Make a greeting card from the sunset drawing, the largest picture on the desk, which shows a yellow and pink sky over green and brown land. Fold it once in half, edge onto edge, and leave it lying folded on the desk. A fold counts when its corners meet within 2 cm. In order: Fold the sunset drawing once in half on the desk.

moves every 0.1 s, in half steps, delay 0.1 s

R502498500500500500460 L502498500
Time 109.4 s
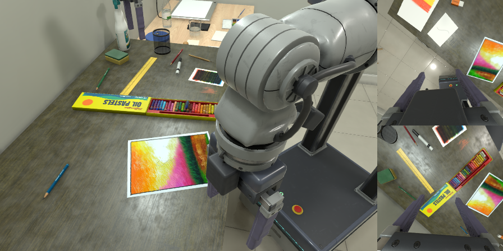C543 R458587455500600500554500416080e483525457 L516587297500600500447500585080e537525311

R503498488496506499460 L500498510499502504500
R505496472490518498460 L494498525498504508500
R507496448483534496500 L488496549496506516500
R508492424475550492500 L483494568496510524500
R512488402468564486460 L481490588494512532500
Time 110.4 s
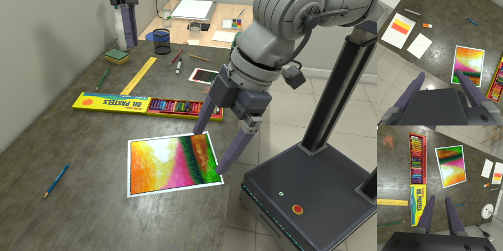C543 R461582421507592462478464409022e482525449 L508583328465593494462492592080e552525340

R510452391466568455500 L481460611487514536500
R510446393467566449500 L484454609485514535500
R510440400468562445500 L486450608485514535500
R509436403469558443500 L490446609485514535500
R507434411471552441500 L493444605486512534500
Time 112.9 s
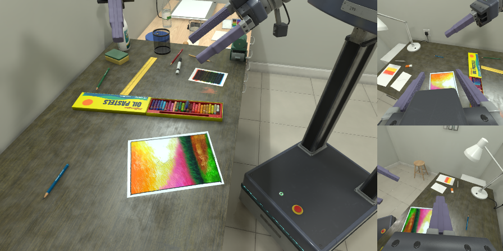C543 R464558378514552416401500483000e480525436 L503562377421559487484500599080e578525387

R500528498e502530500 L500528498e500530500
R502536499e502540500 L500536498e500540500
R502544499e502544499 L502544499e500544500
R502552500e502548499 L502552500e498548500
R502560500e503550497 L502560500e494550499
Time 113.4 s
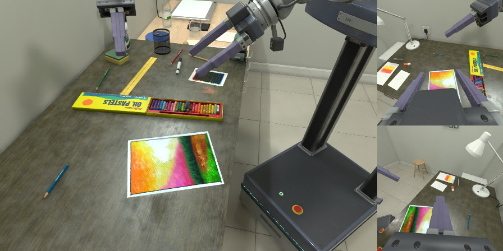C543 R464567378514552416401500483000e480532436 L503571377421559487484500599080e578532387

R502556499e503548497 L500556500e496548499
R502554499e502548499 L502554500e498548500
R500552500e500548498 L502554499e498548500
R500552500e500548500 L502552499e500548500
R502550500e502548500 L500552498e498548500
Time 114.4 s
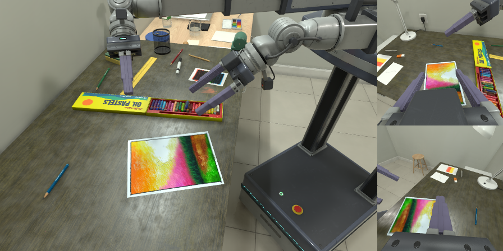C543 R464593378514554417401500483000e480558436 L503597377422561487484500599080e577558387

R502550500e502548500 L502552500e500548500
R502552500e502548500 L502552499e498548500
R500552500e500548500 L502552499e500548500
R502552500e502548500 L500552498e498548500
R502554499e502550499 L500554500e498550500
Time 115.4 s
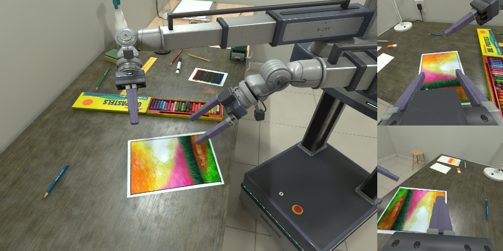C543 R464618378514553417401500483000e480583436 L503622377422561487484500599080e577583387

R502552500e502548500 L500552498e500548500
R502552500e502548500 L502552499e500548500
R500550500e500548500 L502550500e502548500
R500544498e501548502 L502544500e502548500
R500538498e501548504 L500538500e504548501
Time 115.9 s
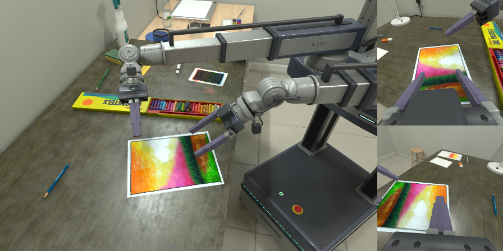C543 R464630378514553416401500483000e480595436 L503634377421560487484500599080e578595387

R502528500e501536502 L500530500e504536501
R502518500e501522502 L500518500e500522500
R502508500e502510500 L502508499e500510500
hold
hold
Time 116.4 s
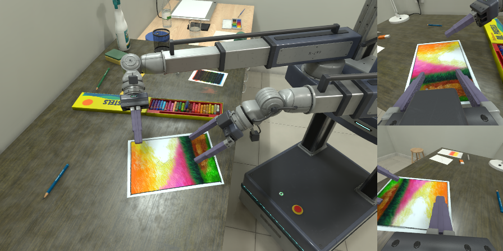C543 R464636378514552416401500483000e480603436 L503640377421559487484500599080e578603387

hold
L497516497502500490500
L493532494505500481500
L491536494503500478500
L497530497502500482500
L500522498503500486500
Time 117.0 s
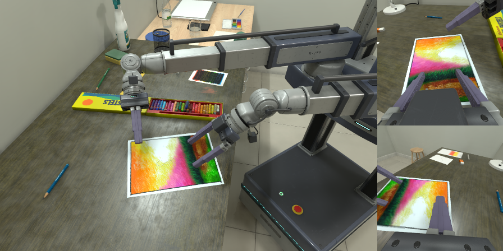C543 R464636378514552416401500483000e480603436 L502645376427567488484500599080e573603386

L502516499503500488500
hold
L502508500
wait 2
R504504501502506500500 L507504496500506498500
R511506507502514499500 L517502490500512500500
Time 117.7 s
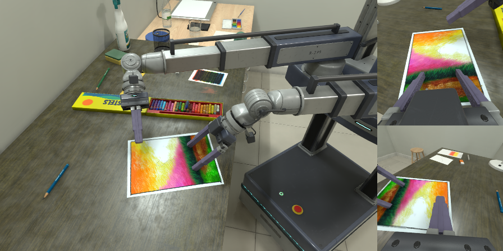C543 R465635378514552416401500483000e480603436 L502647376431572489484500599080e570603385

R522508512504522499500 L529502480500522498500
R527508517506528499500 L537502474500528498500
R528506519504532501500 L542502473500532498500
R528504521504534501500 L544502472500534498500
R529502524502534500500 L546502472499534498500
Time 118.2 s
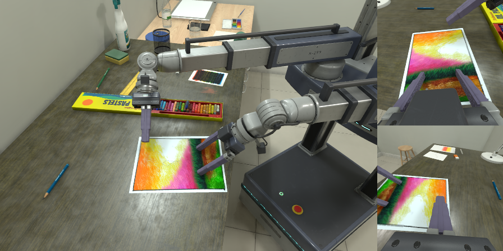C543 R469637382499555416400500502000e495603439 L508647372430571501502500600080e577603376

R529498524500534502500 L544502472499534498500
R529494526498534501500 L544502472500536498500
R529492524496532501500 L542502473500534498500
R524490520496526501500 L534502478499528498500
R519492517496520501500 L526502486498520500500
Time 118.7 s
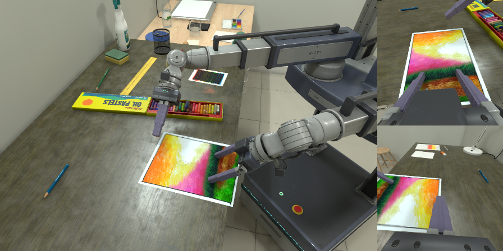C543 R477637388475554420405500530000e517603443 L519647365433571522530500595080e584603361

L515502491
R503498503
R500498500
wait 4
R499500498
hold
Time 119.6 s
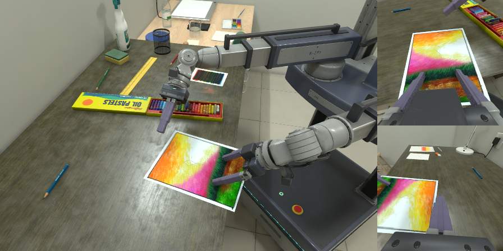C543 R479636390467553421408500538000e523603445 L522647363435571527539500592080e585603357

hold
hold
R509508513504502499500 L507488498502500507500
R521518526509502496500 L516476494505500514500
R527528531516500494500 L546474482507500514500
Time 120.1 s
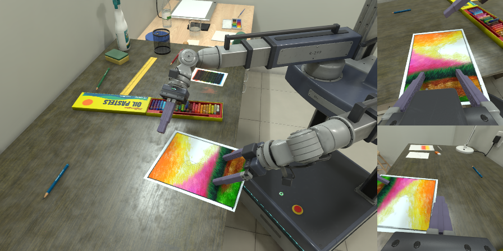C543 R480637391467554423408500539000e524603445 L523646363434569528539500592080e586603356

R526534527520500493500 L576482469504500509500
R520536519520500493500 L591494463
R514534510520500493500 L589506464497500495500
R505528503516500492500 L566526473494500484500
R502520500512500495500 L539542485490500475500
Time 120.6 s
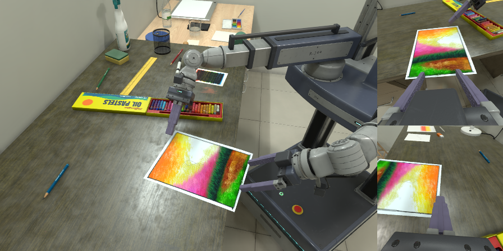C543 R485645396471567432408500539000e527603445 L541645356431567529539500592080e604603352

R500514500507500496500 L507550496487500470500
R500508500507500498500 L486546505487500468500
L472530512489500477500
R500502500 L466514514
L472492512502500507500
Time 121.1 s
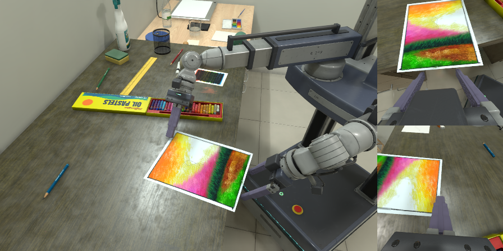C543 R485647396473572436408500539000e526603443 L540654356447582522539500592080e596603354

L480470507509500521500
L486456505513500530500
L489448503515500532500
L486444505514500534500
L482440508512500534500
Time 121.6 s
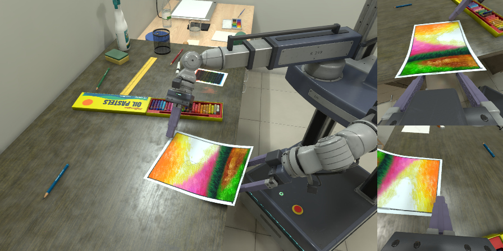C543 R485647396473572436408500539000e526603443 L536646358433569528539500592080e598603353

L472440512513500532500
L466438514515500532500
L455436516515500532500
L448434520513500532500
L438438526511500530500
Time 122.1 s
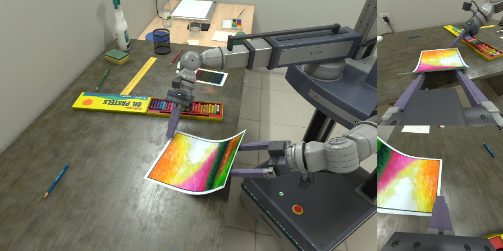C543 R485647396473572436408500539000e526603443 L528631361418545535539500592080e601603352

L431440529512500528500
L424448531511500523500
L420456534507500520500
L418472533505500514500
L422488532
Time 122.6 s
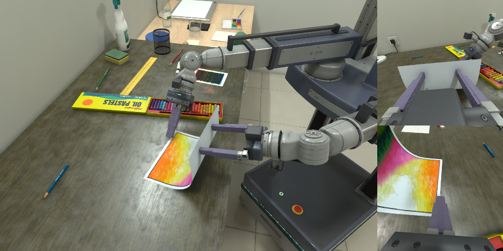C543 R485647396473572436408500539000e526603443 L510619369411526537539500592080e590603356

L429508530499500496500
L438524526497500489500
L450538519494500484500
L462546513491500479500
L475548510491500479500
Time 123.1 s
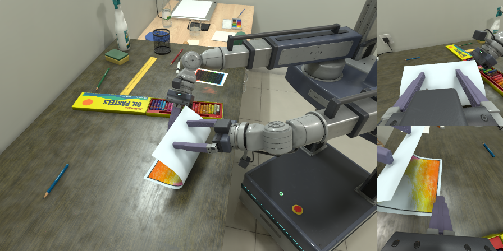C543 R485647396473572436408500539000e526603443 L494623375413533537539500592080e573603360

L484544506491500479500
L493530502495500486500
hold
hold
L500500500
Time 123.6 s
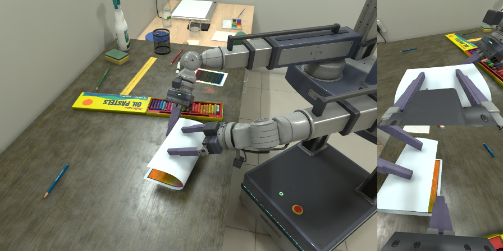C543 R485647396473571436408500539000e526603443 L491631377418545535539500592080e567603362

hold
R500496502498500501500 L498504500499500498500
R499488504493500504500 L498510500497500495500
R487476509486500505500 L495518503496500491500
R469470519484500506500 L490522506495500488500
R462470522484500506500 L484530506494500484500
R474472514486500507500 L484536506492500482500
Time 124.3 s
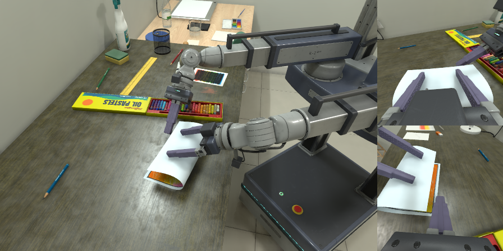C543 R482644398471566431408500539000e525603447 L490634377420550534539500592080e564603363

R502478500488500505500 L486536505493500480500
R527488490 L491534504492500482500
R541500483500500500500 L493528502494500484500
R544512482507500498500 L496522501495500486500
R535522484514500495500 L498514501
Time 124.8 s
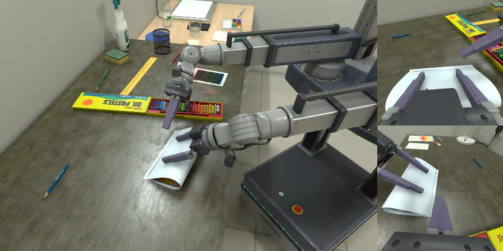C543 R483641398469560426408500539000e527603449 L487642378428563530539500592080e556603366

R519528490518500492500
R508528494518500492500
R502524499514500493500 L502498499500500500500
R502514500509500496500
R500506500
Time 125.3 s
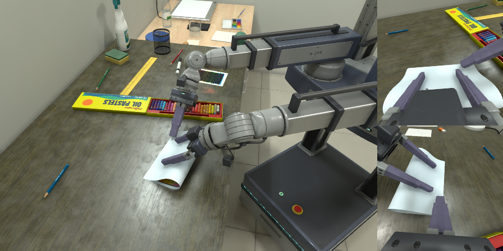C543 R488647396472570434408500539000e529603443 L487644379431566529539500592080e554603366

hold
R500502500502498499500
hold
hold
hold
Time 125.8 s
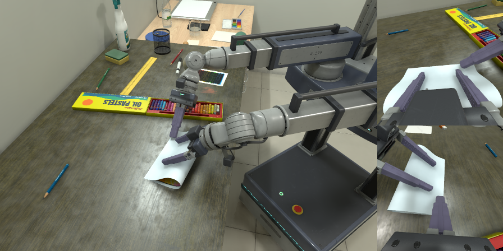C543 R488647396473571435408500539000e528603443 L487644379431566529539500592080e554603366

hold
L498500501
hold
L498500501
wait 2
L505484497504500509500
L512468495506500518500
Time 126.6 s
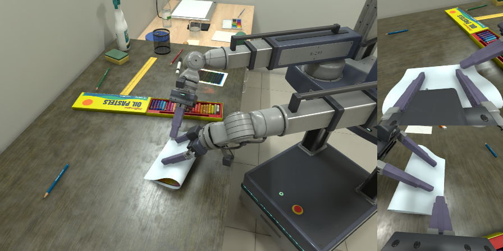C543 R488647396473571435408500539000e528603443 L487644379431566529539500592080e554603367

L521454489509500523500
L528450488510500525500
L532450485511500523500
L534458486509500521500
L535476484
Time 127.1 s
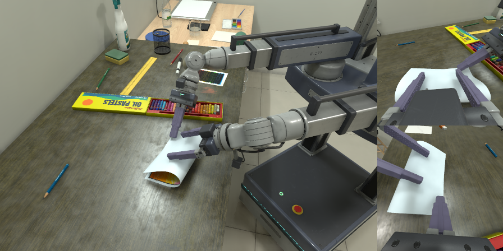C543 R488647396473571435408500539000e528603443 L492635377421551534539500592080e565603363

L537496484500500502500
L532518487496500491500
L523532489494500484500
L519538490493500480500
L519540490491500479500
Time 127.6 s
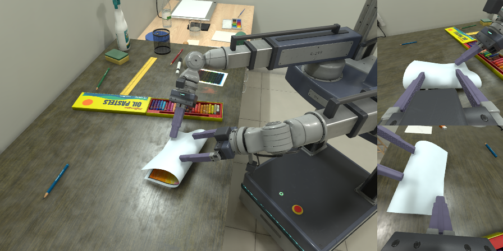C543 R488647396473571435408500539000e528603443 L500635373421551533539500592080e573603361

L520538493493500480500
L518536492493500480500
L516532492492500482500
L514526493494500484500
L512520495495500486500
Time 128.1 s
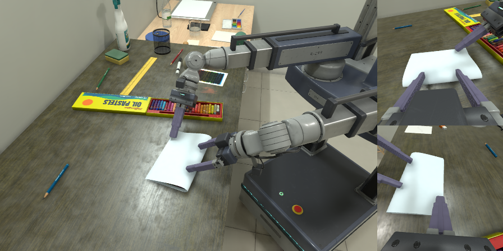C543 R488647396473571435408500539000e528603443 L504644371430565530539500592080e572603361

L507518496495500488500
L502514499
L500506498499500496500
L499492496503500505500
L497480487505500512500
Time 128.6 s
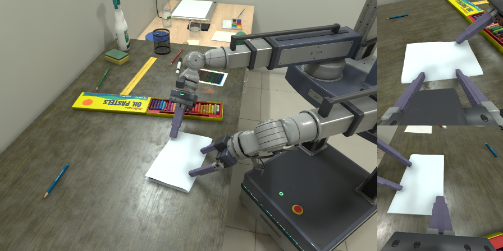C543 R488647396473571435408500539000e528603443 L506647370435571527539500592080e570603361

L485482459503500511500
L474494436501500504500
L475508449499500496500
L489516477496500491500
L499516498496500491500
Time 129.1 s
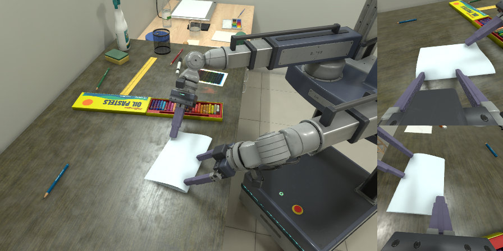C543 R488647396473571435408500539000e528603443 L502645361433568529539500592080e568603353

hold
L502494507501500504500
L508480518505500512500
L519476542507500514500
L528482564503500511500
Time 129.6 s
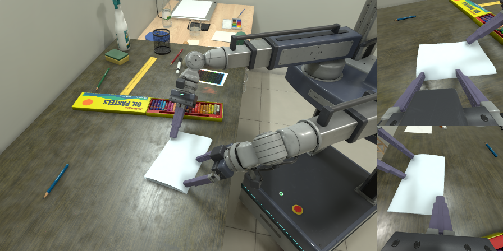C543 R488647396473571435408500539000e528603443 L503646362433569528539500592080e568603354

L535496585501500502500
L536508587499500496500
L525516560496500491500
L510518527496500491500
L499516504496500491500
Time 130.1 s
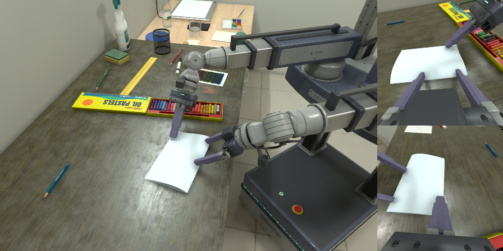C543 R488647396473571435408500539000e528603443 L510645380432568528539500592080e576603369

L499514498498500493500
L500508498499500496500
L500504500
hold
hold
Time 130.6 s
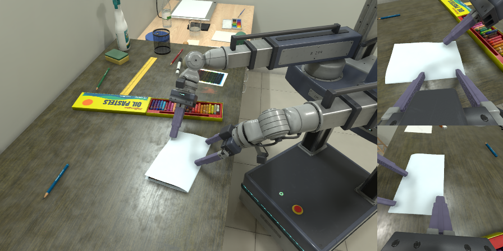C543 R488647396473572435408500539000e528603443 L510647380436572527539500592080e574603370

R500496500498500501540 L502488499502500509500
R500488500493500504540 L507472498506500518500
R498472501484500506540 L518454492510500525500
R495458503477500509540 L530446485512500528500
R484450508472500512540 L542444473513500530500
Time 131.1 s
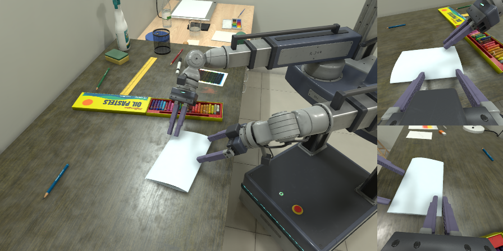C543 R487644396471566431408500539017e529603444 L512642379428562530539500592080e580603368

R470446515472500512540 L548444462512500528500
R456450520475500510540 L552452457509500523500
R447454522479500509540 L550460457508500518500
R445464524484502508532 L544472463505500514500
R449472523486500505500 L536482472504500509500
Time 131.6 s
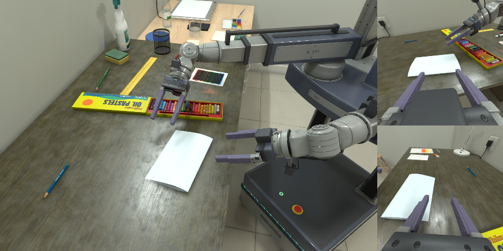C543 R478633401466548419408500539062e525603454 L524631370417544535539500592080e597603360

R461482517491500502500 L525490481
R472488512495500503500 L515494489
R486494507 L507496496
hold
hold
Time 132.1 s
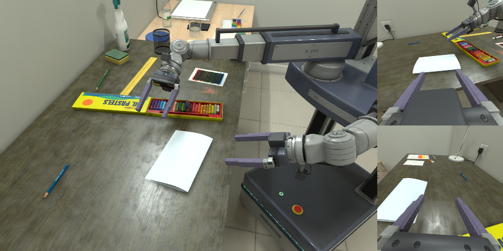C543 R470630404465543417408500539080e517603458 L529629367416541535539500592080e603603357

R500498498
hold
hold
hold
hold
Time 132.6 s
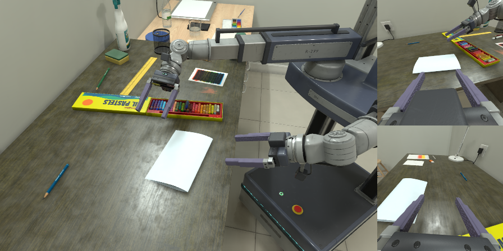C543 R470630404465543417408500539080e517603458 L529629367416541535539500592080e603603357

hold
hold
hold
hold
hold
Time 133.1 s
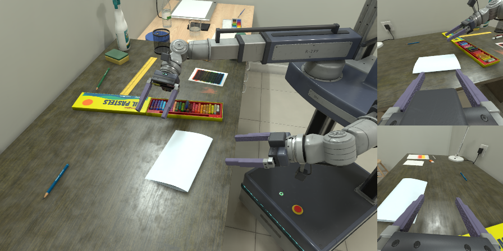C543 R470630404465543417408500539080e517603458 L529629367416541535539500592080e603603357

done
